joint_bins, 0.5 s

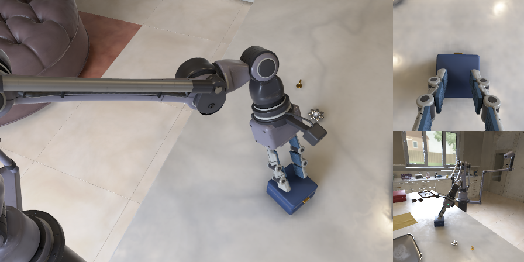R joints -1 30 116 -26 83 -104, 545 -97 972, 13 -43 -89, -96 -29 0, 32. Camera 309 -343 1567, 15 57 -81, 93 -36 -8

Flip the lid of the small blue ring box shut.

121 109 83 127 131 135 255
